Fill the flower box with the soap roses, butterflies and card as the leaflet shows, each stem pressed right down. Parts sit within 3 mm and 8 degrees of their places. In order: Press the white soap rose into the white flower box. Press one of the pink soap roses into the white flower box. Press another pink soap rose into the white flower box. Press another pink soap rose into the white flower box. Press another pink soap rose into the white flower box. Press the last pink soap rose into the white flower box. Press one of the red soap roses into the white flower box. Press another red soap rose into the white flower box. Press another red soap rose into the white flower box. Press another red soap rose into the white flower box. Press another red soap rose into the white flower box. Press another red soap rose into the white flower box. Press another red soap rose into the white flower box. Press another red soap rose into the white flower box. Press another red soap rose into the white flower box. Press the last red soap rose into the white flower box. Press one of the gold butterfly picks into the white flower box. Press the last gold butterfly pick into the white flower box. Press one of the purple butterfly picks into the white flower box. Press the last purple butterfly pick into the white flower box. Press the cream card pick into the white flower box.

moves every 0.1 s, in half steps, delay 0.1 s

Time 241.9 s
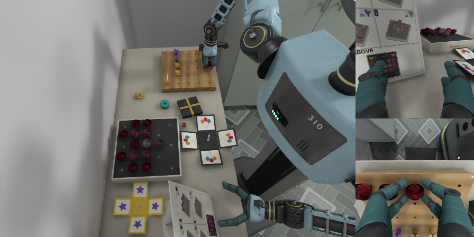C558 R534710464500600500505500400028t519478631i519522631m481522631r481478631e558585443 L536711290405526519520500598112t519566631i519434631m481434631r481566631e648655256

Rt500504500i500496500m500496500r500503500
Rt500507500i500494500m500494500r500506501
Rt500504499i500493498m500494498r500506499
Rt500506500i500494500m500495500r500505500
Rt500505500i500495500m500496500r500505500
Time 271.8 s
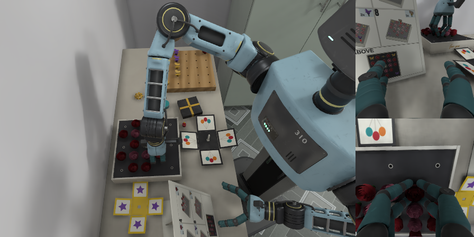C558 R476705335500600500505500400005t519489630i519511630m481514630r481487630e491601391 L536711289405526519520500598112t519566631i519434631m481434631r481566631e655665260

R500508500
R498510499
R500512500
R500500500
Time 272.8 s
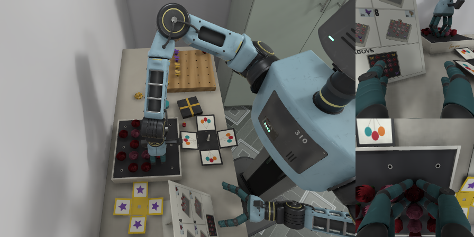C558 R476706335500600500505500400005t519489629i519511629m481513629r481487630e491601390 L536711289405526519520500598112t519566631i519434631m481434631r481566631e655665260

R497500500t499498500i500500499m500499500r500502499
Rt499491501i500508501m500506501r500494500
Rt499489502i500511502m500509502r500491501
Rt499489502i500511502m500509502r500491501
Ri500507501m500505501
Rt500498500i500502500r500498500
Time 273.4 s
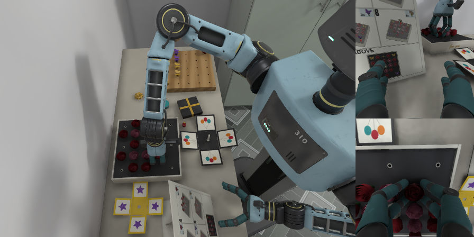C558 R475706335500600500505500400025t518479631i519520631m481520631r481480631e491601390 L536711289405526519520500598112t519566631i519434631m481434631r481566631e655665260

Rt500501500
hold
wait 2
R504486501
R503470502
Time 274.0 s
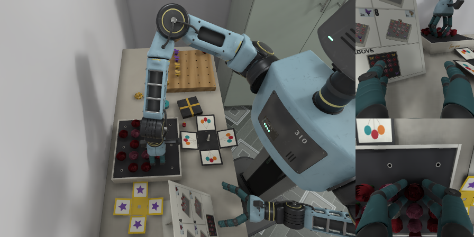C558 R475706335500600500505500400028t518478631i519522631m481522631r481478631e491600391 L536711289405526519520500598112t519566631i519434631m481434631r481566631e655665260

R504450505
R502440514500498500500
R502442544
R502456580500494500500
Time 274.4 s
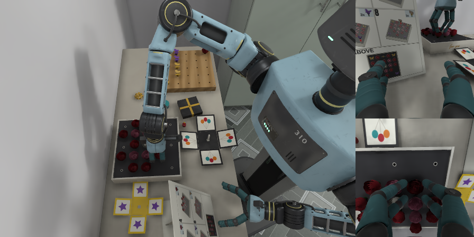C558 R476699336500600500505500400028t518478631i519522631m481522631r481478631e494597394 L536711289405526519520500598112t519566631i519434631m481434631r481566631e655665260

R505474609500484500500e548506612
R505490625500472500500
R507498629503464500500
R507502629503462500500
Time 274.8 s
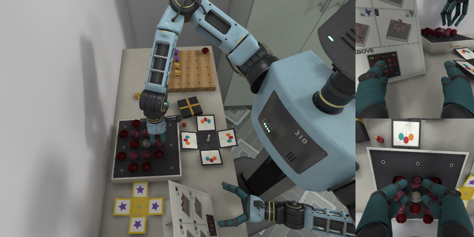C558 R476693352499600499513499401028t518478631i519522631m481522631r481478631e502597412 L536711289405526519520500598112t519566631i519434631m481434631r481566631e655665260

R509500620503464500500
R509500610503468500500
R510500603503466500500e577532564
R509502607504464498500
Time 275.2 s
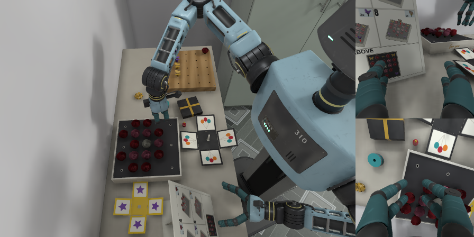C558 R476693374499600498534499406028t518478631i519522631m481522631r481478631e516608433 L536711289405526519520500598112t519566631i519434631m481434631r481566631e655665260

R509500620506462499500
R510500628503464500500
R515500632502464501500
R522502633502462501500
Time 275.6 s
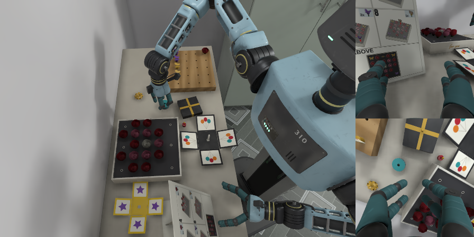C558 R477693393500600499554499416028t518478631i519522631m481522631r481478631e528599436 L536711289405526519520500598112t519566631i519434631m481434631r481566631e655665260

R530500629503462500500
R535496625503462500500
R543494621503462500500
R550498619503462500500
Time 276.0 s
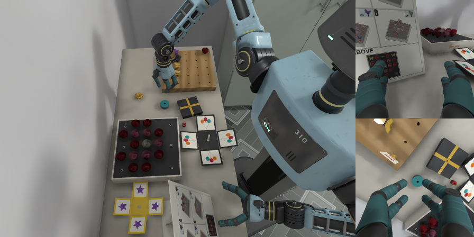C558 R482693416500600498572499431028t518478631i519522631m481522631r481478631e539591436 L536711290405526519520500598112t519566631i519434631m481434631r481566631e655665260

R557502616503462500500
R567502614503462500500
R573502611503462500500
R580502606503462500500
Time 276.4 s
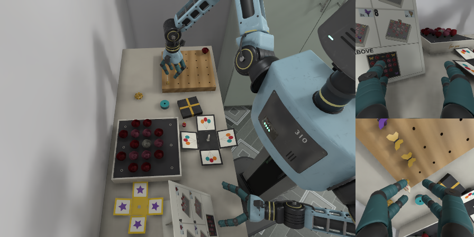C558 R491694437500600499586499449028t518478631i519522631m481522631r481478631e549589437 L536711290405526519520500598112t519566631i519434631m481434631r481566631e655665260

R581500602501460498500
R580498599501460498500
R580496599501460498500
R582496600503462500500
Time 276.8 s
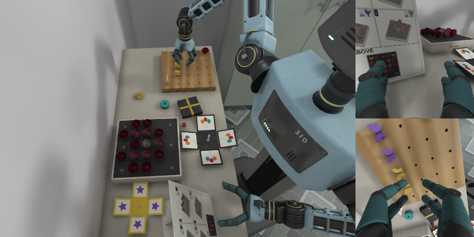C558 R505694456500600499596500470028t518478631i519522631m481522631r481478631e560589437 L536711290405526519520500598112t519566631i519434631m481434631r481566631e655665260

R583498599503462500500
R583502599501462498500
R580506593501466498500
R573512586501474498500
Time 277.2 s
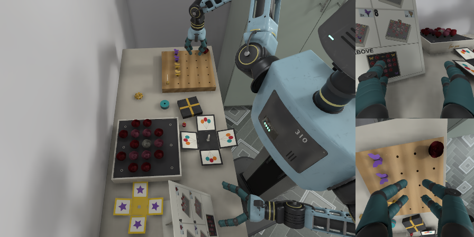C558 R519694473500600499600500493028t518478631i519522631m481522631r481478631e569593438 L536711290405526519520500598112t519566631i519434631m481434631r481566631e655665260

R563520573503484500500
R548528556
R532534540
R515532519
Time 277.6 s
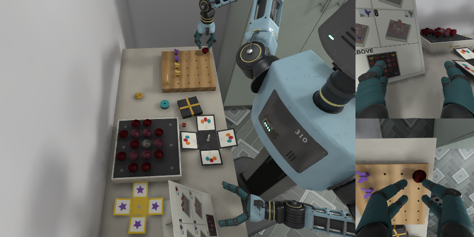C558 R531697487500600499600500505028t518478631i519522631m481522631r481478631e573600440 L536711290405526519520500598112t519566631i519434631m481434631r481566631e655665260

R505526506
hold
hold
R498500496500500500500
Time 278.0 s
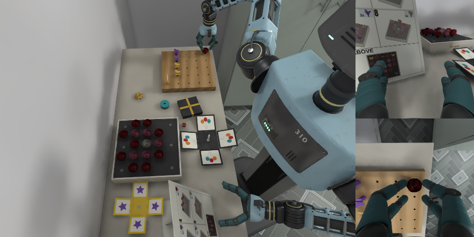C558 R533702490500600499600500505028t518478631i519522631m481522631r481478631e572603442 L536711290405526519520500598112t519566631i519434631m481434631r481566631e655665260

hold
hold
R498500499
R498504499
R497510500
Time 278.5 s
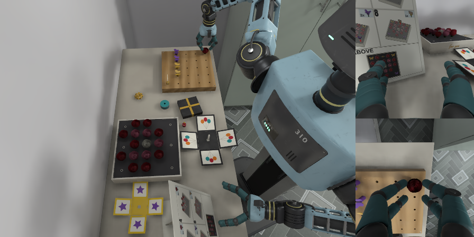C558 R533703490500600499600500505028t518478631i519522631m481522631r481478631e572603442 L536711290405526519520500598112t519566631i519434631m481434631r481566631e655665260

R497512500
R499512502
R500510500
R501512498
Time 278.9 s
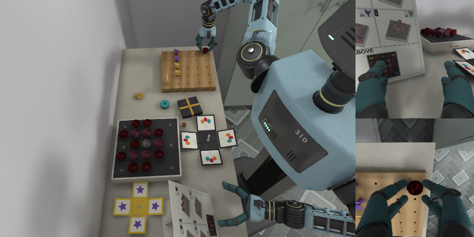C558 R533705491500600499600500505028t518478631i519522631m481522631r481478631e571605442 L536711290405526519520500598112t519566631i519434631m481434631r481566631e655665260

R500512497
R498514499
R498514499
R501514498
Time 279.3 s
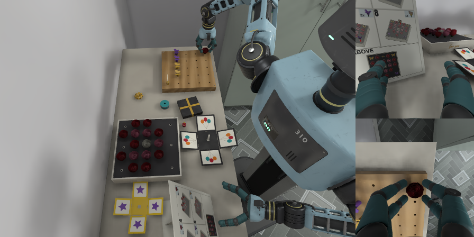C558 R533707491500600499600500505028t518478631i519522631m481522631r481478631e570606443 L536711290405526519520500598112t519566631i519434631m481434631r481566631e655665260

R500510497
R500506497
hold
hold
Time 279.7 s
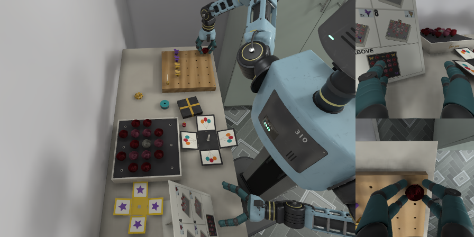C558 R533709491500600499600500505028t518478631i519522631m481522631r481478631e569607443 L536711290405526519520500598112t519566631i519434631m481434631r481566631e655665260

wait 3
R498498496
hold
hold
R500498497
hold
hold
Rt500506500i500492500m500491500r500508500
Ri500489500m500489500r500511500
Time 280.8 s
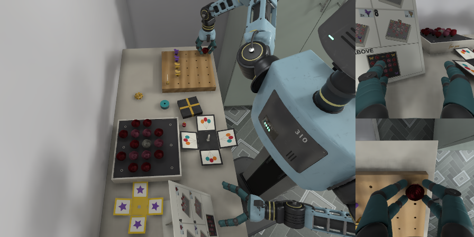C558 R533709490500600499600500505027t518478631i519522631m481522631r481478631e569607443 L536711290405526519520500598112t519566631i519434631m481434631r481566631e655665260

Rt500506500i500493500m500495500
Rt500506500i500495500m500495500r500505500
Rt500503499i500497499m500496499r500503499
Rt500505497i500491496m500490496r500507496
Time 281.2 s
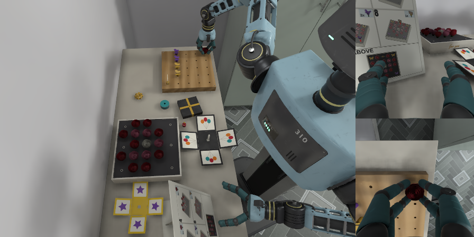C558 R533709490500600499600500505014t518485632i519515631m481515632r481486631e569607443 L536711290405526519520500598112t519566631i519434631m481434631r481566631e655665260

Rt500505497i500489495m500490495r500509496
Ri500490496m500492497r500508497
hold
Ri500493498
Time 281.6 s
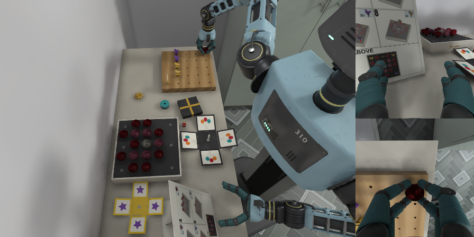C558 R533709490500600499600500505010t519486630i519513630m481511630r481487630e569607443 L536711290405526519520500598112t519566631i519434631m481434631r481566631e655665260

hold
Ri500493497m500495498
hold
hold
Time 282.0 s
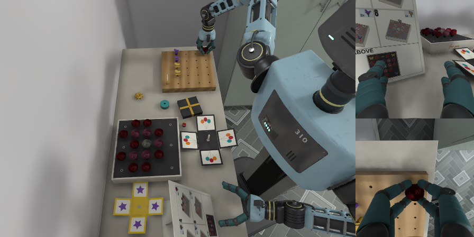C558 R533709490500600499600500505010t519487630i519513631m481510630r481487630e569607443 L536711290405526519520500598112t519566631i519434631m481434631r481566631e655665260

R500490497
R500478497e511494496
R500462497
R499448494
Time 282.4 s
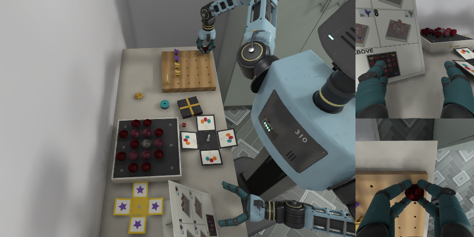C558 R533708490500600499600500505009t519487630i519513630m481510630r481487630e570606443 L536711290405526519520500598112t519566631i519434631m481434631r481566631e655665260

R499432494
R494420491t500504499i500491497m500493497r500508497
R479418471t500505498i500490496m500492496r500510496
R459426448t500506498i500489496m500491496r500511496
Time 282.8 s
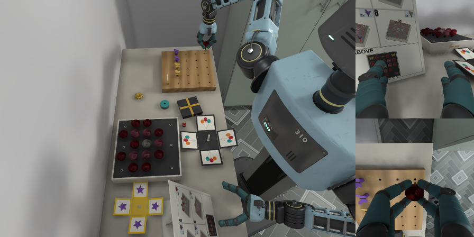C558 R532696489500600500600500505009t519487630i519513630m481510630r481487630e574598439 L536711290405526519520500598112t519566631i519434631m481434631r481566631e655665260

R438448423
R424468409e484462485
R415484400
R411490399
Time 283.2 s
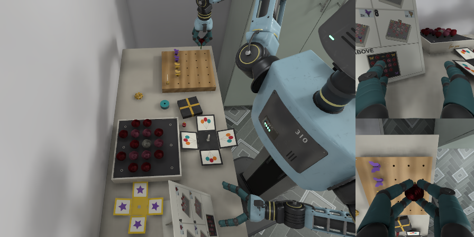C558 R522687477501600500600499505004t519491629i519512630m481506628r481488630e571591436 L536711290405526519520500598112t519566631i519434631m481434631r481566631e655665260

R412494398m500496498
R416496398
R420500401
R420500401e454498505
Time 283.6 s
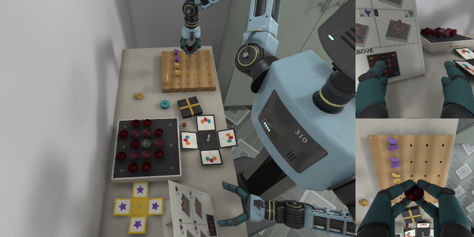C558 R509686462501600500600499506004t519491629i519512630m481506628r481487630e565587435 L536711290405526519520500598112t519566631i519434631m481434631r481566631e655665260

R424498399
R429496395
R435498390
R439500385
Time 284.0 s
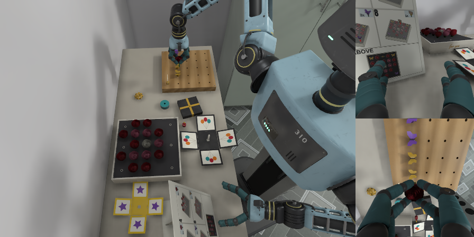C558 R495686445501600500600499505004t519491629i519512630m481506628r481487630e556587436 L536711290405526519520500598112t519566631i519434631m481434631r481566631e655665260

R447502384
R455502385
R464504382e450518507
R472504378
